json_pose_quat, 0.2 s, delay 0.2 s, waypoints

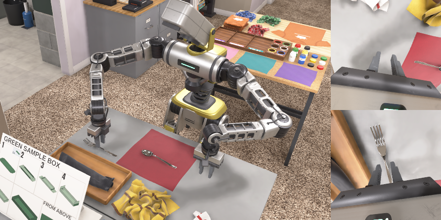R 500 -212 861, 0 -1 -100, -100 -9 0, 26. L 416 305 927, 0 0 -100, 8 -100 0, 30. Base. Camera 1328 688 1952, -67 -44 -59, -58 81 5
{"right": {"position": [0.500, -0.212, 0.861], "rotation": [0.004, 0.738, -0.675, 0.004], "gripper": 0.026}, "left": {"position": [0.416, 0.305, 0.927], "rotation": [0.000, -0.999, -0.038, -0.002], "gripper": 0.030}, "base": [0.000, 0.000, 0.000]}

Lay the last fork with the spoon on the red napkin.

{"right": {"rotation": [0.003, 0.733, -0.680, 0.005]}, "left": {"gripper": 0.031}}
